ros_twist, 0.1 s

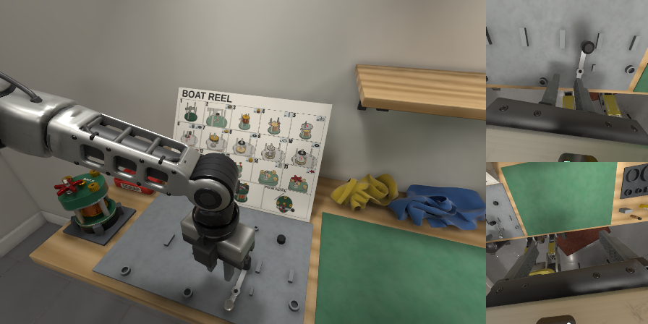R 370 -330 363, 0 0 -100, 0 -100 0, 110. L 351 115 67, 0 1 -100, -26 -96 -1, 27. Base. Head 13 36. Camera 125 20 480, 79 18 -58, 23 -97 0

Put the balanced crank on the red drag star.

right_twist: {linear: {x: 0.000, y: 0.000, z: 0.000}, angular: {x: 0.00, y: 0.00, z: 0.00}}
right_gripper: {position: 0.110}
left_twist: {linear: {x: -0.012, y: -0.068, z: -0.120}, angular: {x: -0.01, y: 0.00, z: 0.25}}
left_gripper: {position: 0.027}
cmd_vel: {linear: {x: 0.000, y: 0.000}, angular: {z: 0.00}}
head: {pan: 0.00, tilt: 0.00}
